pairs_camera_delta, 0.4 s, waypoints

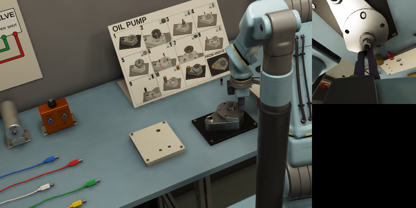R 270 6 1399, 12 78 62, 1 -62 78, 8. Camera 972, -12 -78 -61

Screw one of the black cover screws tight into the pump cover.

position x=-4 y=+0 z=+1 rotation rx=+5.6 ry=+36.0 rz=+28.4 grip=-8
